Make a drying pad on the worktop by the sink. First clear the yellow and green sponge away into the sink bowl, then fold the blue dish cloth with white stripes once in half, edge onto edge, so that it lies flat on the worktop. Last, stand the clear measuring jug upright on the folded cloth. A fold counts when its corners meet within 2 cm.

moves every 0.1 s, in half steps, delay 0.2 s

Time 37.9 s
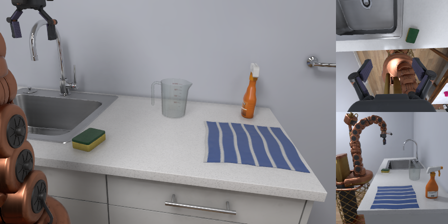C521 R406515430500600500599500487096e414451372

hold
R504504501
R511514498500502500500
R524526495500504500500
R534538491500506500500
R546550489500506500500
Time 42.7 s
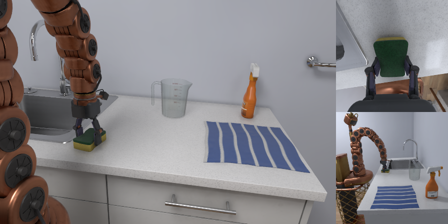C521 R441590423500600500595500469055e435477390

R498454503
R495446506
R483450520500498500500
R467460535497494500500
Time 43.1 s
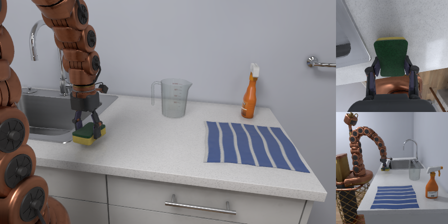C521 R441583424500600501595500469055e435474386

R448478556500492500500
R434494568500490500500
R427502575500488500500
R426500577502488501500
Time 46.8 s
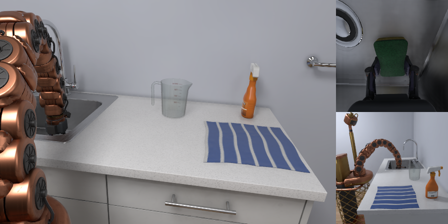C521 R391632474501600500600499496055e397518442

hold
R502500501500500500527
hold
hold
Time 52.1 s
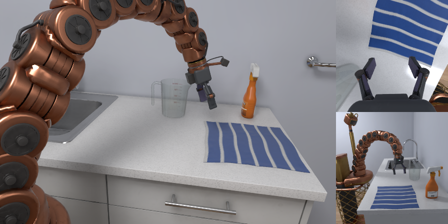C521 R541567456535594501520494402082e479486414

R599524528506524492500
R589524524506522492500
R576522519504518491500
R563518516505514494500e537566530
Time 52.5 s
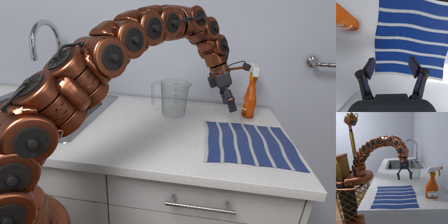C521 R560571462538592498503496400082e495501422

R549514514504512495500
R537512510502508494500
R524510505501506496500
R509506504
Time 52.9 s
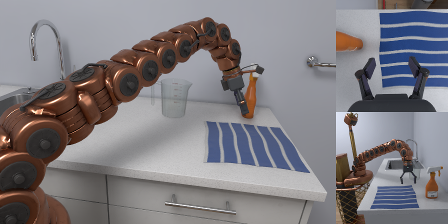C521 R574574466541591495490499400082e504516429

hold
hold
R500502500500500500472
R502510501
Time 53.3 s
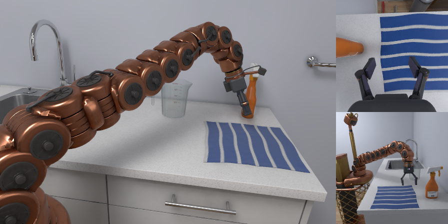C521 R576575467542591495489500401082e507522431

R502522504
R502532507
R503538510
R503542510
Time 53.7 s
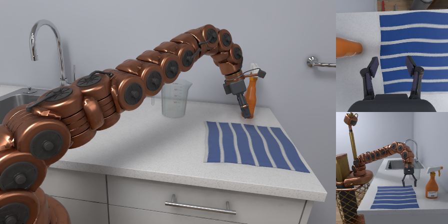C521 R577577467542591495488500401069e507523431

R501540508
R501532506
R501524506
R500514503
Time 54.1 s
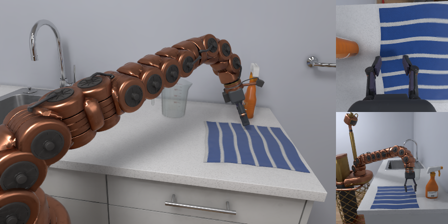C521 R577587469542591495488500401054e507528432

hold
hold
hold
R497506500
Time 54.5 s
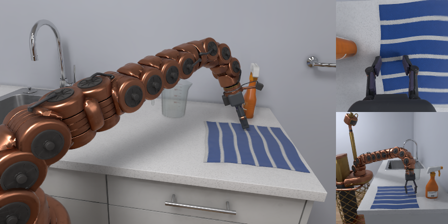C521 R577589470542591495489500401054e507529433

R496512499
R496512499
R498506499
R500504500
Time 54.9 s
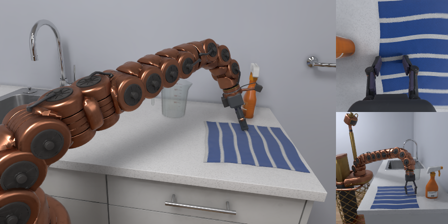C521 R577591470542591495489500401054e507529433

hold
hold
R500504500500500500490
hold
hold
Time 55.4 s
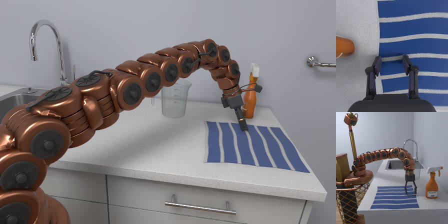C521 R577591469542591495489500401054e507528433

hold
hold
hold
hold
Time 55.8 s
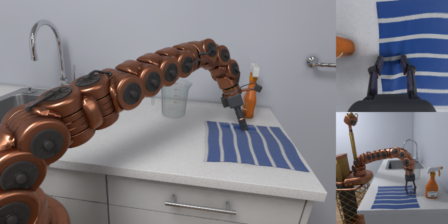C521 R577591469542590495488500401044e507528433

hold
R500506500500500500490
hold
hold
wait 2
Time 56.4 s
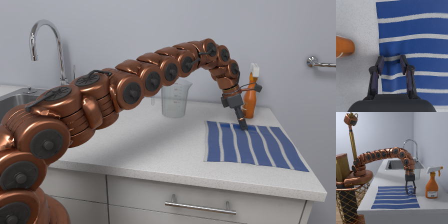C521 R577591469542590495488500401042e507528433

hold
hold
hold
R500508500500500500490
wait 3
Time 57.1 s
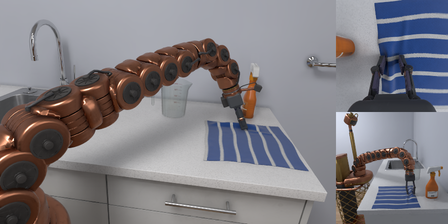C521 R577591469543590495488500401035e507527433

R502508501499500502497
hold
hold
hold
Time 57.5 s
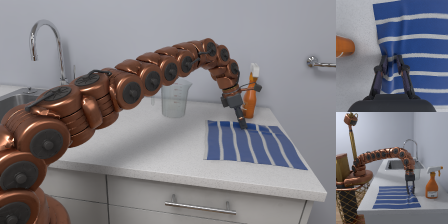C521 R577591469542590495488500401023e507528433

R501508498500500500490
hold
hold
hold
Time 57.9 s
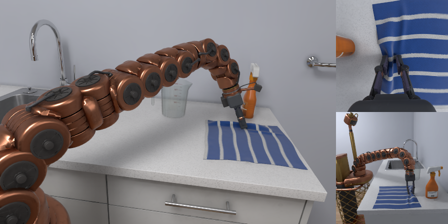C521 R577591469542590495488500401020e507528433

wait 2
R500508500500498500494
R500508500500498500494
R502508501500500500494
hold
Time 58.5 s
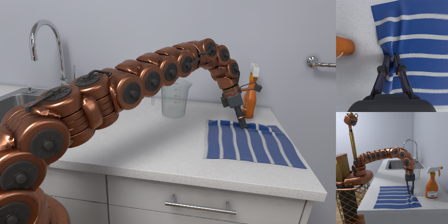C521 R577591469543590495489500401012e506527432

R500508500
hold
hold
hold
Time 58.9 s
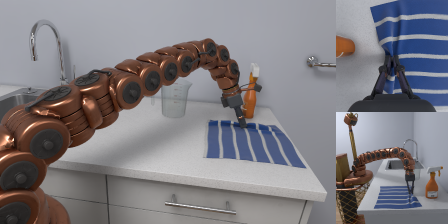C521 R577591469543590495489500401007e506527433

hold
hold
hold
hold
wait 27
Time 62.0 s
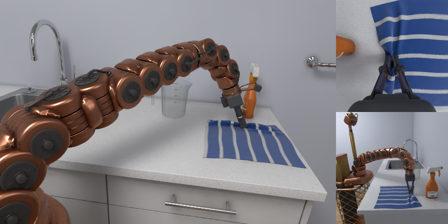C521 R577591469543590495489500401007e506527432

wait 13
R501502498
R501496498
R501488496502500501500
R500478493504500501500
R500474487508500499500
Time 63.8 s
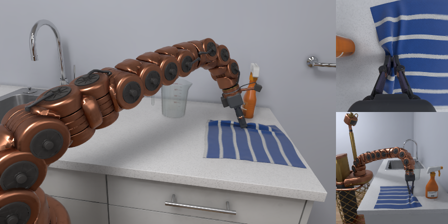C521 R577590469543590495489500401007e507527432

R499476484511500498500
R497474480514500498500
R497474480516500499495
R496474482516500499500
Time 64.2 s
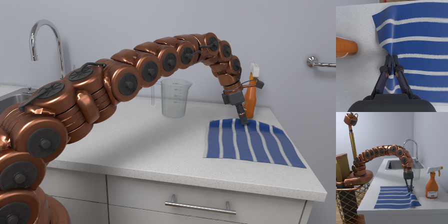C521 R577586467543590500489505401003e506519428

R496474482516500499500
R499476484516500499500
R499478482514500501500
R500484487510500500500
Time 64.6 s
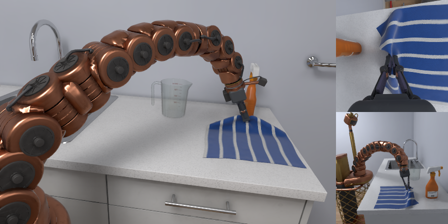C521 R576581464544589509489515402002e504509419

R497486490508500499500
R498494496
hold
hold
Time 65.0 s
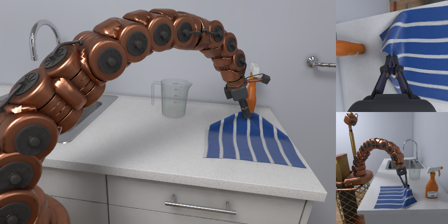C521 R576577460545588517489525404002e503503413

hold
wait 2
R502504504497500500500
R501510508492500501500
R501518516487500500500
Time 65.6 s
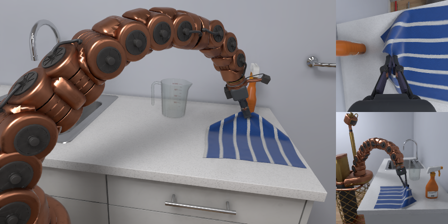C521 R576576460545587519489526404002e503503412

R503522520484500501500
R503524522482500501500
R503532520479500502500
R505530521482500501500
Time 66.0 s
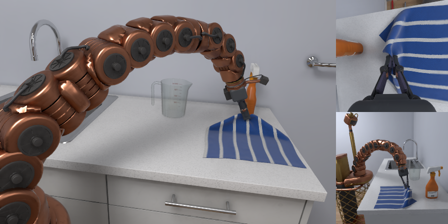C521 R576579462544589512489519402002e504508419

R504532518484500501500
R502526514487500500500
R501520508492500501500
R502510504496500499500
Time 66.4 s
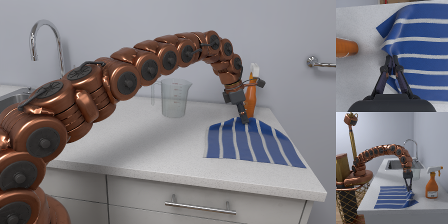C521 R577586467542591499489504401002e506521429

R500506500
hold
hold
hold
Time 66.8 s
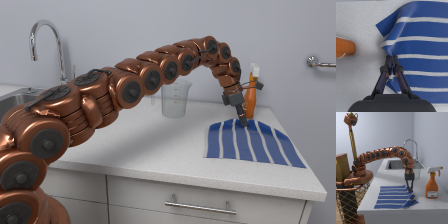C521 R577588468542590495489500401002e507526432

R500500500500500500534
hold
hold
hold
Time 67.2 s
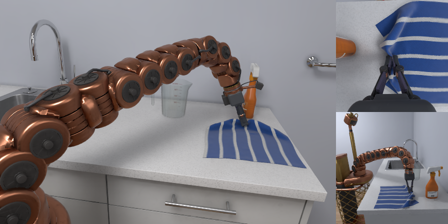C521 R577588468542590495489500401005e507526432

hold
hold
hold
hold
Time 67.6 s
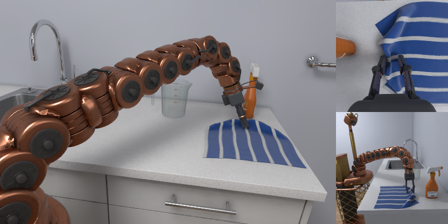C521 R577588468542590495489500401035e507526432

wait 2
R498490499
R498478499
R496464499
R491458498
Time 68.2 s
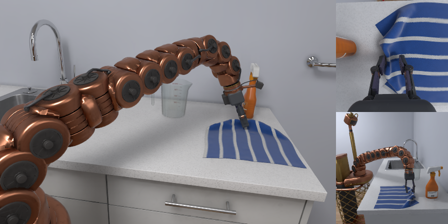C521 R577587468542590495489500401036e506525432

R486454499
R479458502500498503500
R464474508500496510500
R449488512501494516500
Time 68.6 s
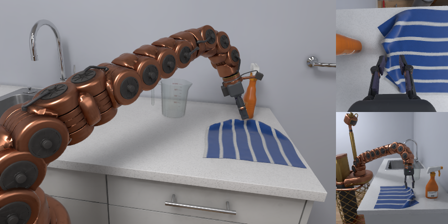C521 R575578468542591495489500401036e505521431

R445500514501494518500
R447502511501494518500
R461506509501494516500
R474504505500496513500
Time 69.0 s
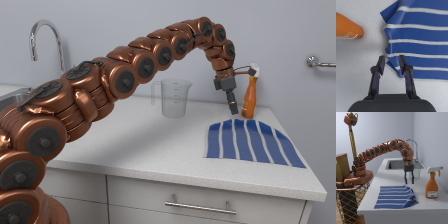C521 R564576470533594498494500400036e502515430

R485504504
hold
hold
hold
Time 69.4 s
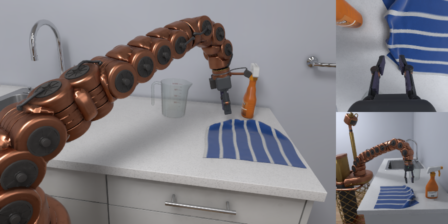C521 R559576471526596499496500400036e501514430

R496504505500506500496
R492508511500514500500
R485512521500520500500
R483512527500526500500
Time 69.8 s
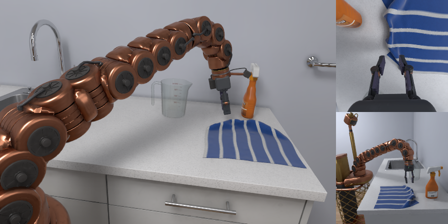C521 R559577472526597498493500400034e501515431

R484516525500526500500e501568536
R488518516500518500500e504570528
R492510504e504548515
Re501522506
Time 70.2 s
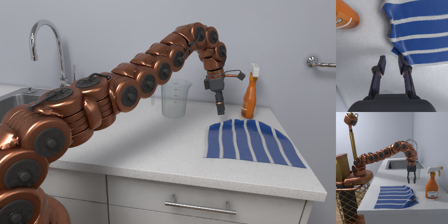C521 R555580477525597494476500403032e500525438

Re502504501
Re502500501
Re500498500
Re500498500
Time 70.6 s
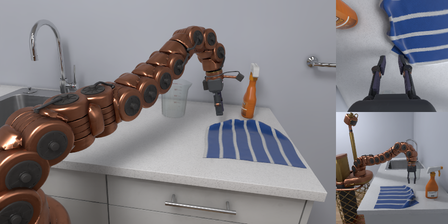C521 R554581477525597494474500403032e500531440

Re500500500
hold
R506498502501500498500e495478496
R508500503502502497500e490452490
R502500501505502496500e485438484
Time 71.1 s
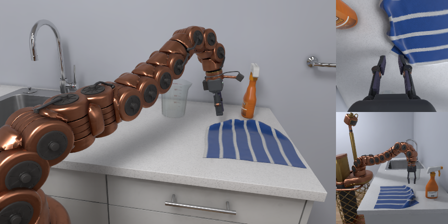C521 R554581477525597494474500403032e500531440

R494504501510500497500e478432476
R490508500514500495500e477436471
R493510502518500493500e478442466
R496508502518500493500
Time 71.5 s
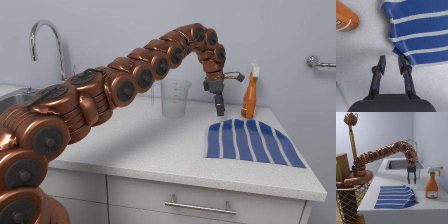C521 R555582477527596497473504404032e498521437

R496514502514500495500
R497516500
R500522500
R502522494497500500500
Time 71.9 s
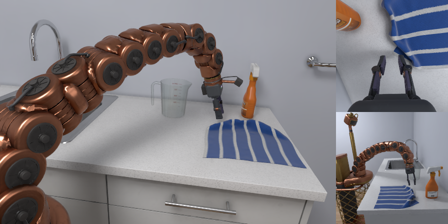C521 R555584478530595506473515405032e495512431

R504516491490500503500
R505510486486500505500
R507508483484500505500
R507502483482500504500
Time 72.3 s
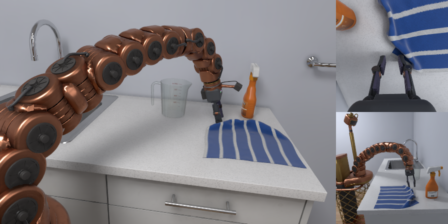C521 R555588477531595506473515405032e496515432

R505502486485500504500
R502502491490500503500
hold
hold
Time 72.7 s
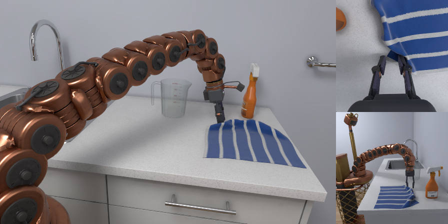C521 R556590473527596494473502404032e498521436

hold
R505504496
R510506493
R509510494
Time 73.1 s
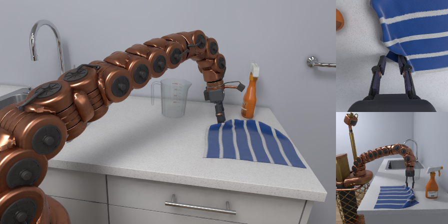C521 R556589473526596493473500404032e498522436

R504510498
R500508500
hold
hold
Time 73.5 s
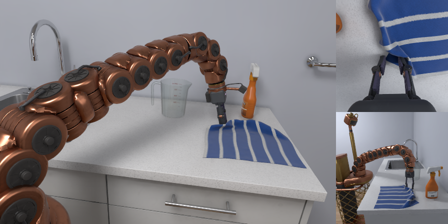C521 R558591472527596493473500404032e499523436

R500506500500500500490
hold
hold
hold
hold
